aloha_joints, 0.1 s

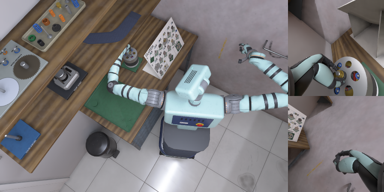R joints 45 109 -26 132 88 -59 71, 441 -316 1163, 26 2 -97, 96 9 26, 0, tips 28 65 80, 24 92 102, 4 34 54. L joints 20 76 -9 87 98 -68 14, 500 500 981, 0 0 -100, -99 16 0, 15, tips 13 -20 105, 13 -59 105, 6 -37 62. Torso joints 288. Base. Camera -359 153 2351, 33 12 -93, 12 -99 -8
[0.352, 1.323, -0.156, 1.520, 1.705, -1.195, 0.253, 0.18, 0.013, -0.020, 0.105, 0.013, -0.059, 0.105, 0.006, -0.037, 0.062, 0.778, 1.900, -0.458, 2.310, 1.539, -1.033, 1.239, 0.00, 0.028, 0.065, 0.080, 0.024, 0.092, 0.102, 0.004, 0.034, 0.054, 0.288, 0.000, 0.000, 0.000]

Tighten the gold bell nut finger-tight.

[0.336, 1.360, -0.201, 1.611, 1.516, -1.163, 0.617, 0.15, 0.013, -0.023, 0.105, 0.013, -0.056, 0.105, 0.006, -0.037, 0.062, 0.778, 1.898, -0.458, 2.310, 1.539, -1.034, 1.239, 0.00, 0.028, 0.065, 0.079, 0.024, 0.091, 0.102, 0.004, 0.034, 0.054, 0.288, 0.000, 0.000, 0.000]
